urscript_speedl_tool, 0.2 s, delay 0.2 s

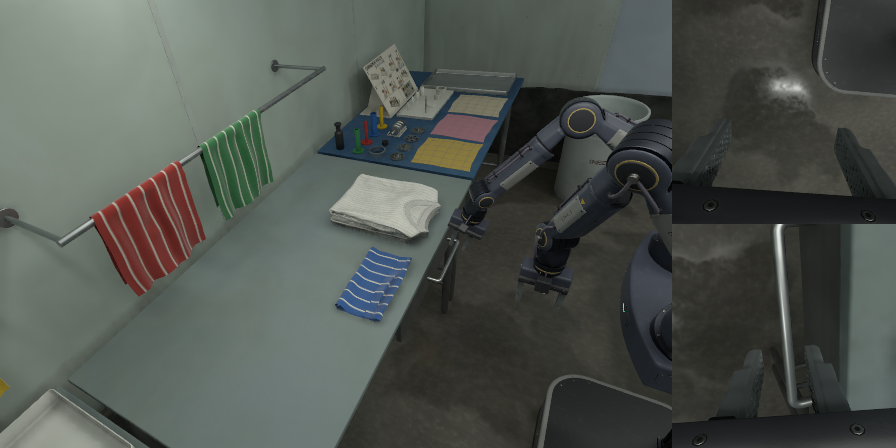R 308 938 1038, -22 97 13, -85 -26 47, 32. L 428 860 708, -1 100 0, 87 1 -49, 80. Base. Camera 1772, -7 61 79, 99 11 0

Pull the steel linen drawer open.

speedl(in_tool([0.002, 0.004, 0.028, -0.05, 0.03, 0.01]), a=5) # right
rq_move(182) # right
speedl(in_tool([0.000, 0.000, 0.000, 0.00, 0.00, 0.00]), a=5) # left
rq_move(70) # left
set_base([0.000, 0.000, 0.00])
